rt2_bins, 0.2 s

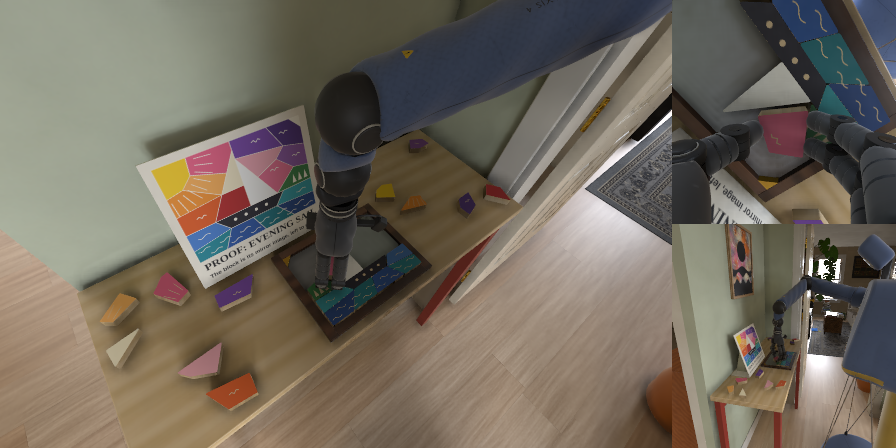R 628 101 49, 2 1 -100, -95 31 -1, 42, tips 0 -33 177, 15 32 178, -15 32 178. Base. Camera 308 216 629, 57 -21 -80, -26 -96 7

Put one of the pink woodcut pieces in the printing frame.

0 128 128 127 128 128 128 209 128 128 128 128 128 128 128 128 128 128 128 128
